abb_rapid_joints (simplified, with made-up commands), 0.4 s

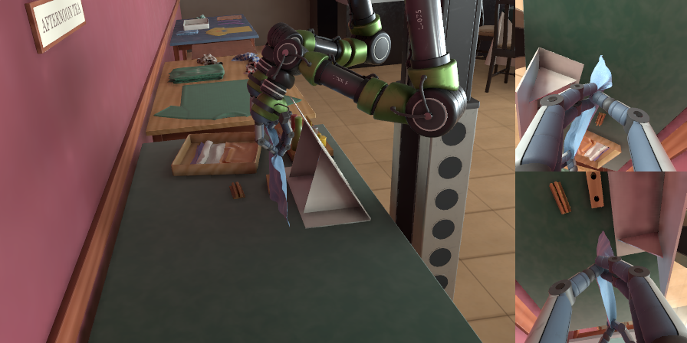R joints -31 -27 136 -19 -77 -144, 313 -106 281, -5 6 -100, -99 9 5, 0, tips 0 -4 146, 12 0 145, -12 5 147. L joints -40 -20 130 -28 -86 -128, 323 73 272, -5 -7 -100, 96 26 -7, 0, tips 0 -3 143, 12 -14 147, -12 -15 144. Torso joints 840. Base. Camera 454 1188 743, -7 -90 -42, -99 11 -7
T_ROB_R: MoveAbsJ [-30.8,-26.7,135.8,-19.0,-76.9,-143.7], v10, fine, tool0;
T_ROB_R: g_MoveTo 0.0;
T_ROB_R: Set_thumb [0.0,-4.4,145.5];
T_ROB_R: Set_index [11.5,0.4,145.0];
T_ROB_R: Set_middle [-11.5,5.2,147.0];
T_ROB_L: MoveAbsJ [-40.0,-19.9,130.1,-27.6,-86.0,-127.6], v10, fine, tool0;
T_ROB_L: g_MoveTo 0.0;
T_ROB_L: Set_thumb [0.0,-3.1,142.6];
T_ROB_L: Set_index [11.5,-13.8,146.5];
T_ROB_L: Set_middle [-11.5,-15.0,144.1];
Set_torso [840.3];
Set_base [0.0,0.0,0.0];

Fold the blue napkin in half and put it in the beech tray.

T_ROB_R: MoveAbsJ [-31.2,-26.6,135.8,-19.2,-77.2,-143.4], v20, fine, tool0;
T_ROB_R: Set_thumb [0.0,15.5,134.2];
T_ROB_R: Set_index [11.5,-10.9,138.8];
T_ROB_R: Set_middle [-11.5,-11.1,138.9];
T_ROB_L: MoveAbsJ [-39.6,-20.2,130.2,-27.5,-85.7,-127.8], v20, fine, tool0;
T_ROB_L: Set_thumb [0.0,-15.3,134.9];
T_ROB_L: Set_index [11.5,2.1,140.4];
T_ROB_L: Set_middle [-11.5,-8.3,141.8];
Set_base [-0.1,-1.0,0.0];
